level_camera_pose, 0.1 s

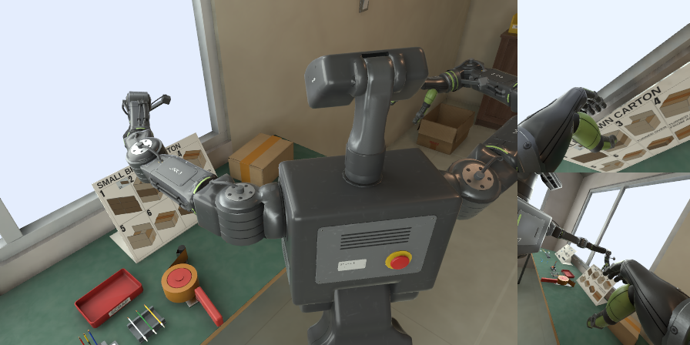R 399 506 982, -62 75 -25, -77 -63 3, 89, tips 15 -5 124, 21 99 126, 4 99 125, -13 99 122, -27 98 106. L -421 663 1069, 16 98 -15, 70 -22 -68, 57, tips 15 -11 124, 21 -83 125, 4 -83 125, -13 -83 121, -27 -85 109. Base. Camera 942, -4 58 81, 100 6 0
R600627495438575475423437503089t500500500i500500500m500500500r500500500l500500500 L395666517516598485570478432057t500500500i500500500m500500500r500500500l500500500 B500500500

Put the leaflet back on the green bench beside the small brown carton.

Rt500500501l500501499 L395671516515598486571479432057m500501500
